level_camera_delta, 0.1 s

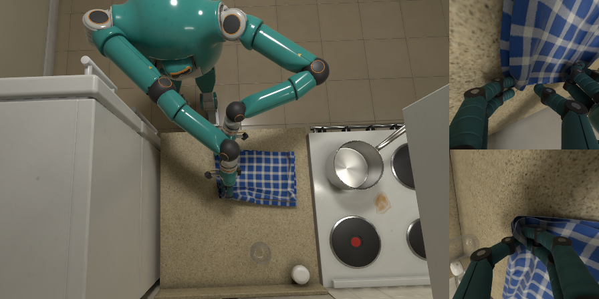R 2 1114 51, -2 85 -53, -20 52 83, 0, tips 0 -10 144, 12 4 143, -12 2 146. L -29 1121 187, -26 80 -54, 23 -49 -84, 30, tips 0 25 145, 12 -21 146, -12 -23 147. Camera 1152, -1 98 19, 100 1 0

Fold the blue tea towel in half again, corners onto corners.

R499503492497500500500t500523487i500485492m500480489 L500503500500500500506t500500500i500488503m500500500
